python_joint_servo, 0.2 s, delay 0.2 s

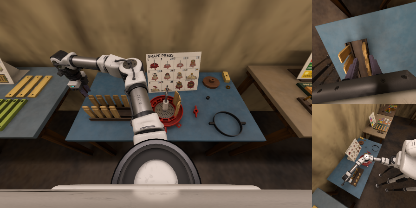R joints -9 94 -95 69 -84 87 -14, 701 434 950, 0 0 -100, 100 3 0, 32. Torso joints 685. Base. Head 0 54. Camera 243 0 1466, 58 0 -81, 0 -100 0
arm.servo_j([-0.156, 1.644, -1.654, 1.203, -1.472, 1.522, -0.246])
arm.gripper.move(0.032)
torso.move(0.685)
base.move(0.000, 0.000, 0.000)
head.move(0.001, 0.951)

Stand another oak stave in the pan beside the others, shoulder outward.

arm.servo_j([-0.170, 1.616, -1.673, 1.171, -1.490, 1.499, -0.239])
